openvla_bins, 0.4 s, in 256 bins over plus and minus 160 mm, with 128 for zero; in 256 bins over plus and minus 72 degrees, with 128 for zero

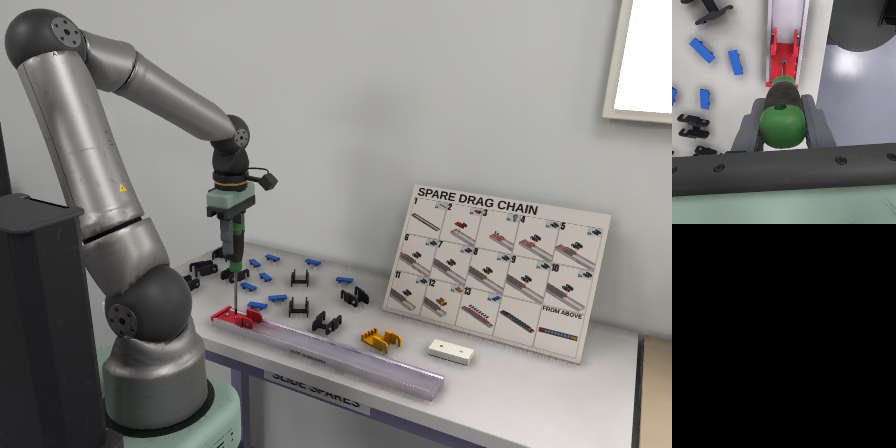R -208 42 1149, -3 94 33, -35 30 -89, 32. Base. Camera 603, 2 -95 -32

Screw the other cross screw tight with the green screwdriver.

129 128 128 128 128 128 52 128 128 128
